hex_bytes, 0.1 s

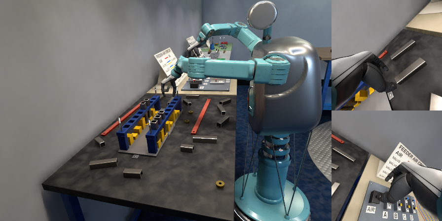R 167 280 1481, 0 100 0, -80 0 60, 28, tips 15 17 124, 15 76 125, 7 44 74. L -17 428 1248, 0 100 0, 94 0 -33, 28, tips 15 -17 125, 15 -76 125, 6 -44 74. Base. Camera 502, -3 39 92, 100 8 0

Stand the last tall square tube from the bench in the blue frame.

800800800800800800B5A80080080080080080080080080081A7FF85D800800800BD58007DA7FF7FE820801800800800800800800
